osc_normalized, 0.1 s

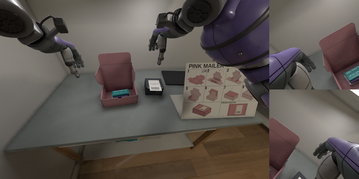R 564 -160 1096, 27 2 -96, 96 7 27, 80, tips 15 -1 124, 21 94 125, 4 95 125, -12 95 122. L 556 164 1056, 8 -10 -99, -99 -8 -7, 58, tips 15 -10 124, 21 -84 125, 4 -84 125, -13 -84 122. Base. Head -9 41. Camera 192 -13 1236, 74 -11 -66, -15 -99 0

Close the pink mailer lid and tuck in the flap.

[0.101, 0.101, -0.031, 0.001, -0.085, -0.006, -0.67, 0.000, 0.000, 0.000, 0.000, 0.000, 0.000, 0.000, 0.000, 0.000, 0.000, 0.000, 0.000, 0.030, -0.012, -0.143, -0.090, 0.022, 0.007, -0.07, 0.003, -0.018, 0.000, 0.000, 0.010, 0.000, 0.000, 0.000, 0.000, 0.000, 0.000, 0.000, 0.000, 0.000, 0.000, 0.000, 0.000]
